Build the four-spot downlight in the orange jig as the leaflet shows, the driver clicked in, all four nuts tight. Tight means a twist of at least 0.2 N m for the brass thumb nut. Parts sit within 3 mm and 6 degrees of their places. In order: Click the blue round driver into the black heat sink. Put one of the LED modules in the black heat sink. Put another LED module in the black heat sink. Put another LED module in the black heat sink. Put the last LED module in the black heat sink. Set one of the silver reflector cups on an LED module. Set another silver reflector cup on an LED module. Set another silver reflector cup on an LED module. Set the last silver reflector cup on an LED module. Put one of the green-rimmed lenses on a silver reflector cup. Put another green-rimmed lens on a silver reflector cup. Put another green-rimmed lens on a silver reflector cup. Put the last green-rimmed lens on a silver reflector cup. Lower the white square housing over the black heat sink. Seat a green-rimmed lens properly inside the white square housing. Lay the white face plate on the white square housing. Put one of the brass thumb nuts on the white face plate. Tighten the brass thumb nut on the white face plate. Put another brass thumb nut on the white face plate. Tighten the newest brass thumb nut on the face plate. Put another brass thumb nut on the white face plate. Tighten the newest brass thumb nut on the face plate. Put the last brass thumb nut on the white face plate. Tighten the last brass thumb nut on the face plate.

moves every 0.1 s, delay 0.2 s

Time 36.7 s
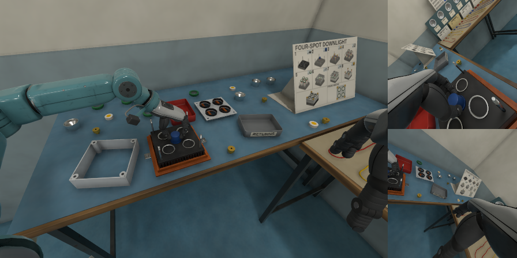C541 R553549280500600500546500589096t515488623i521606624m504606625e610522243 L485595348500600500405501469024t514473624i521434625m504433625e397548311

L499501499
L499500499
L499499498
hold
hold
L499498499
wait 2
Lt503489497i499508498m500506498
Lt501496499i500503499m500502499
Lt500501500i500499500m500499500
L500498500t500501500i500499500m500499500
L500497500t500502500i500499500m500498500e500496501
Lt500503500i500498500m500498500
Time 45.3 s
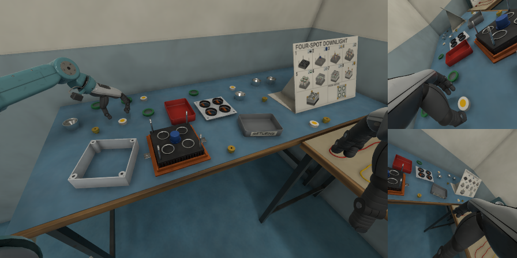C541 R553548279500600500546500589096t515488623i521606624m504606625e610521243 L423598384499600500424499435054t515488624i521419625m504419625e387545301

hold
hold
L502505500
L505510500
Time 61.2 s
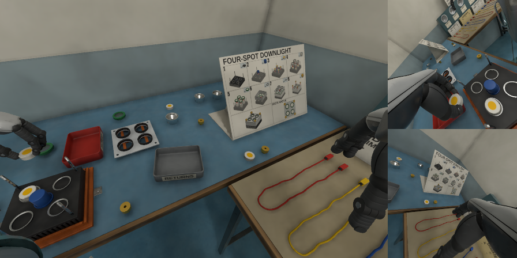C541 R553549280500600500546500589096t515488623i521606624m504606625e610522243 L401578312500600500407500462026t515473624i522433626m504431625e372539236

L520528492500514499500
L510526496500510500500t501490498
L503519499500506500500t501489497i499507498m501505498
L501511500t501491498i499506498m501504498
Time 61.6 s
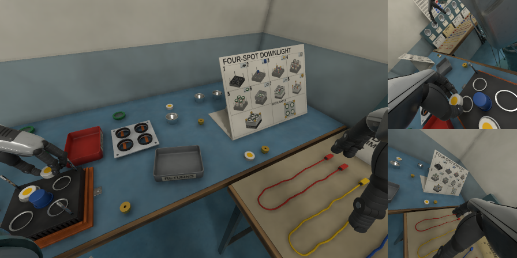C541 R553549279500600500546500589096t515488623i521606624m504606625e610522243 L411586306500600500402500482026t515473624i522433626m504431625e372542237

L500505500t501493499i499505499m501504499
Lt501492498m500503499
hold
hold
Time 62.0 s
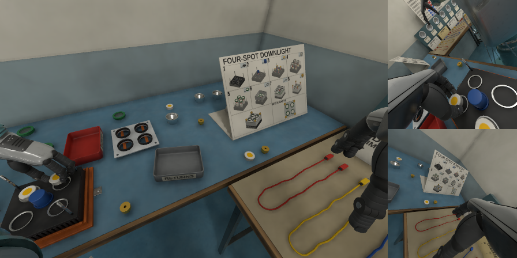C541 R553548279500600500546500589096t515488623i521606624m504606625e610521243 L412592306500600500401500488027t515474624i521433625m504431625e372542238

L499502499
L499504498
L499506498
L499506499
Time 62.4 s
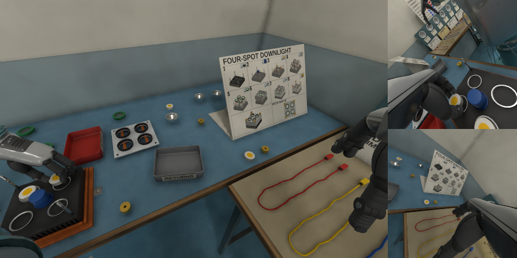C541 R553548279500600500546500589096t515488623i521606624m504606625e610522243 L412592306500600500401500487027t515474624i521432626m504431625e372542238

L500506500
L500506500
L500505500
L500503500
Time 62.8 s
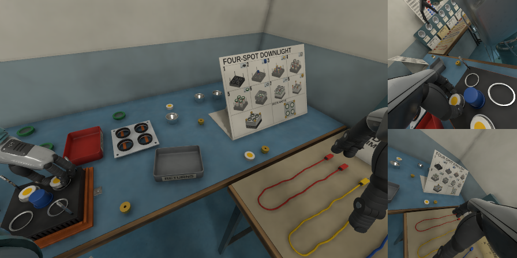C541 R553548279500600500546500589096t515488623i521606624m504606625e610522243 L412595305500600500401500487027t515474624i521432626m504431625e372543237

hold
Lt500491498i500506498m501504499
Lt501490498i500507498m501505499
Lt501489498
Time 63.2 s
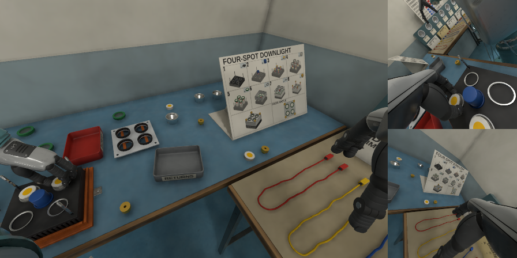C541 R553549279500600500546500589096t515488623i521606624m504606625e610522243 L412596305500600500401500487026t515473624i521433626m504431625e372543237

hold
L499502499t500495499i500504499m500502499
L499503499t500500499i499500500m500500499
Lt500501500i500499500m500499500
L499502500t500502500i500498500m500498500
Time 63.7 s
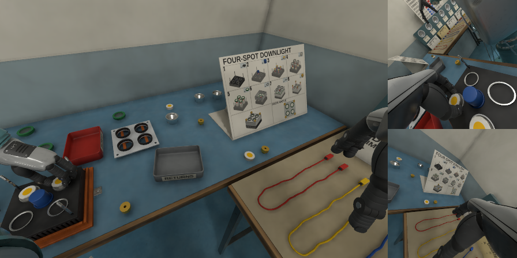C541 R553549279500600500546500589096t515488623i521606624m504606625e610522243 L412596305500600500401500487026t515473624i521433625m504431625e372543237

Lt500502500i500498500m500498501
L500501500t500503500i500497500m500497501
L500500500t500507500i500493500m500492501
L500499500m500490501
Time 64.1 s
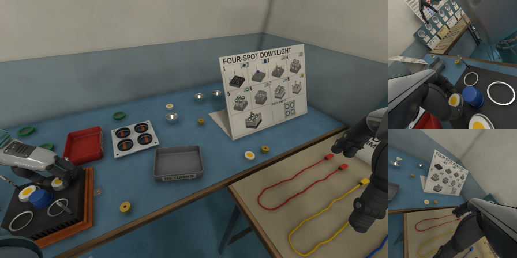C541 R553549279500600500546500589096t515488623i521606624m504606625e610522243 L412596305500600500401500487031t515476624i521430625m504430625e372543237

L501489500m500490501
L504474500499501500500m500498500
L513463502500502500500t500505500i500496500m500498500
L525460505500503500500i500495500e497496518
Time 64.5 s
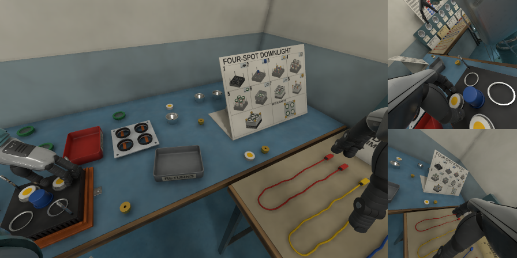C541 R553548279500600500546500589096t515488623i521606624m504606625e610521243 L412594305500600500401500487045t515482624i521424625m504421626e372542237

L536464508500504500500t501504500
L543472511500504500500
L548479512499504499500
L551483512500504499500t500501500
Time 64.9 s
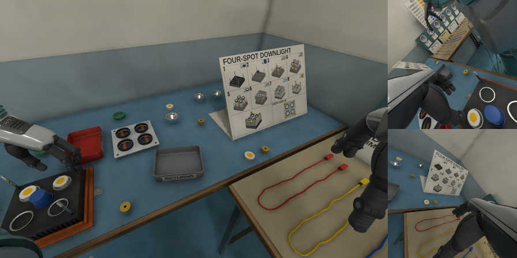C541 R553549280500600500546500589096t515488623i521606624m504606625e610522243 L421579307500600500400500491052t515486624i521419625m504419626e371540244

L553487512500504499500
L553490511500504499500
L554493511500504499500
L554495512501504500500
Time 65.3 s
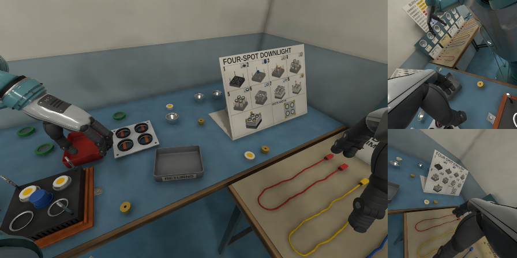C541 R553549280500600500546500589096t515488623i521606624m504606625e610522243 L442571312500600499400500497053t515487624i521419625m504419626e371538264

L554497513501503499500
L555499512500503499500
L555500511500504499500
L554502512501504499500e544505549
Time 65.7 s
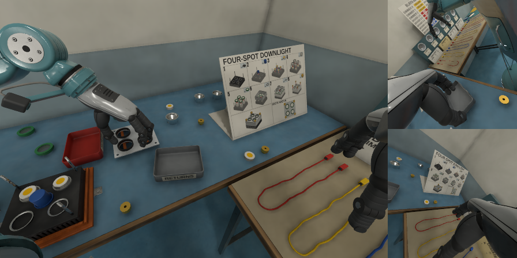C541 R553549280500600500546500589096t515488623i521606624m504606625e610522243 L468569318500600499400500503054t515488624i521419625m504419626e384540296

L554504513501504500500e545503543
L554505514501504500500
L554507513500504499500
L552509513500504499500
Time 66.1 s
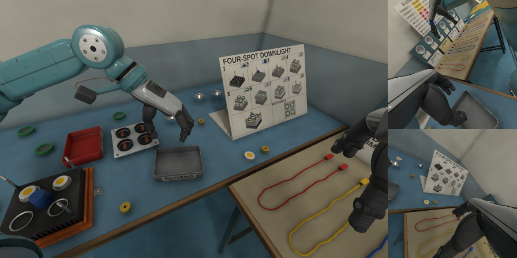C541 R553549279500600500546500589096t515488623i521606624m504606625e610522243 L488569322500600499400500509054t515488624i521419625m504419626e398542312

L551512512501504500500
L552514512501503500500
L552516512501503499500
L550519513501504499500e547505509
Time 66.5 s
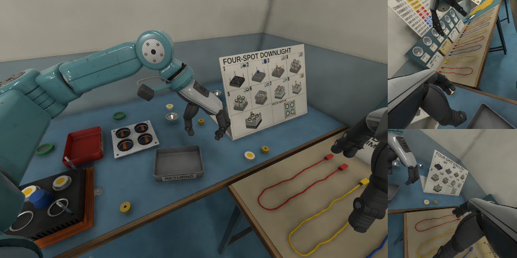C541 R553549280500600500546500589096t515488623i521606624m504606625e610522243 L514574328500600499401500516054t515488624i521419625m504419626e425545326

L548523513501504500500
L548527514501504500500
L542532512501504499500
L533536509501503499500
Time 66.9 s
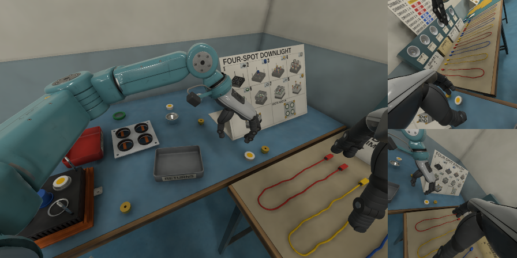C541 R553549280500600500546500589096t515488623i521606624m504606625e610522243 L533581332500600499402500520054t515488624i521419625m504419626e441547329

L522535507502502500500
L511531504502502500500
L503524503
L500514502
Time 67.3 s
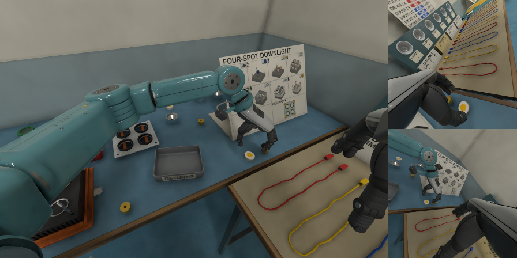C541 R553549280500600500546500589096t515488623i521606624m504606625e610522243 L548596336500600499403500525054t515488624i521419625m504419626e457555327

L499506501
L499502500
hold
L500500500
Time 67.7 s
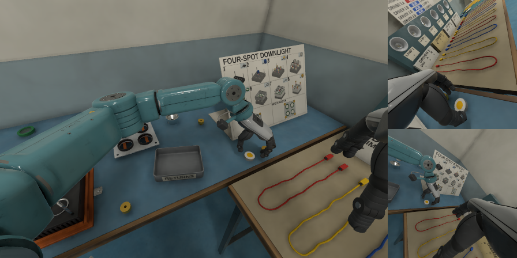C541 R553549280500600500546500589096t515488623i521606624m504606625e610522243 L548601336500600500403500526054t515488624i521419625m504419626e457557327

hold
L500500501
L500505502
L500509503
L500512503
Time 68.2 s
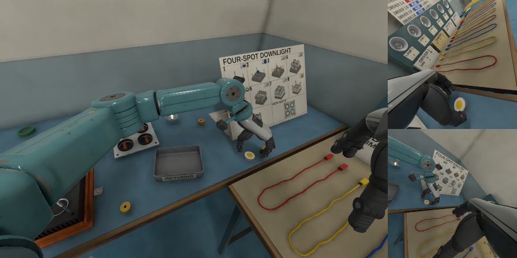C541 R553549280500600500546500589096t515488623i521606624m504606625e610522243 L548602337500600500403500526054t515488624i521419625m504419626e457558326

L500511502t500497500i500503500m500503500e500502500
L499508500t500491500i500508500m500509500
L499505501t500488500i500512500m500512500
Lt500489500i500512500m500512500
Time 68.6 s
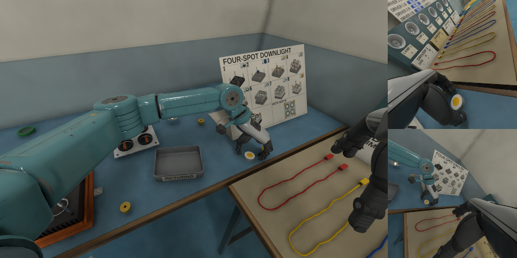C541 R553549279500600500546500589096t515488623i521606624m504606625e610522243 L548606337500600500403500526051t515486624i521420625m504420626e458559326

L500502500t500492500i500505500m500506500
Lt500498500i500504500m500504500
Lm500501499
Lt500495499i500505499m500503499
Lt501490497i499507498m500504498
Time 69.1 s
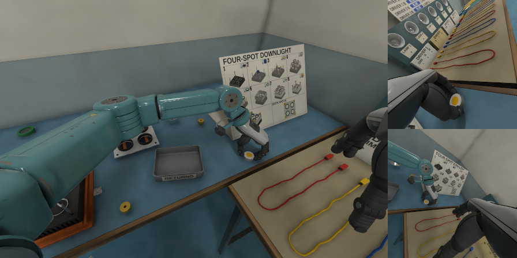C541 R553548279500600500546500589096t515488623i521606624m504606625e610522243 L548607337500600500403500526029t515476625i521432626m504432626e457559326

hold
Lt501488497i499508498m500506498
L498498500499501500500i500508498m500505499
L491488498499502500500
L481477495500503500500
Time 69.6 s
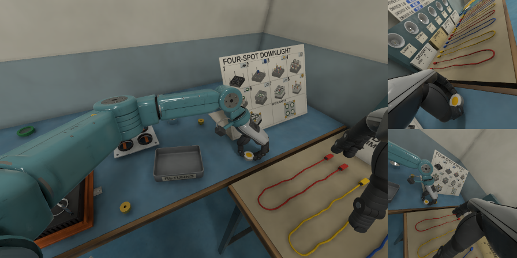C541 R553549279500600500546500589096t515488623i521606624m504606625e610522243 L548607337500600500403500526026t515475624i521433625m504434625e457559326

L469471490500505500500
L460471486500507500500
L455472485500508500500
L454473484499508500500e458487499
